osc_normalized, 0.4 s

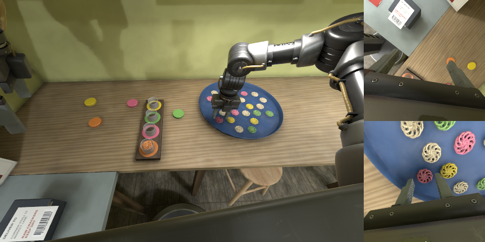R 525 -261 37, 0 0 -100, -17 -98 0, 48. L 383 305 327, -11 28 -95, 93 36 0, 110. Base. Head -9 52. Camera 125 -11 544, 61 -9 -78, -15 -99 0

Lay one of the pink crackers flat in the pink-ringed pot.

[0.002, -0.001, -0.089, 0.000, 0.000, 0.000, 0.13, 0.000, 0.000, 0.000, 0.000, 0.000, 0.000, -1.00, 0.000, 0.000, 0.000, 0.000, 0.000]
